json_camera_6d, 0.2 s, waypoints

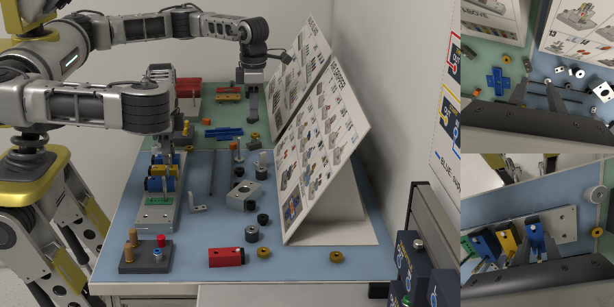R -154 9 1339, 2 89 46, 3 -46 89, 27. L 61 -112 1404, 2 89 46, -2 46 -89, 39. Base. Camera 676, -3 -89 -46
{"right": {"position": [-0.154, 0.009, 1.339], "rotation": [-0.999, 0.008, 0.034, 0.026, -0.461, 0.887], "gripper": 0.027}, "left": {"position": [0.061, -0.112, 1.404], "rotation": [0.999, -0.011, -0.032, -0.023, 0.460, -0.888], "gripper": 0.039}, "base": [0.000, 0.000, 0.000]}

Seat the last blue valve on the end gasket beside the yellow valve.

{"right": {"position": [-0.153, 0.011, 1.340], "rotation": [-0.999, 0.015, 0.041, 0.029, -0.461, 0.887], "gripper": 0.014}, "left": {"position": [0.061, -0.112, 1.404], "rotation": [0.999, -0.012, -0.031, -0.022, 0.461, -0.887], "gripper": 0.039}, "base": [0.000, 0.000, 0.000]}
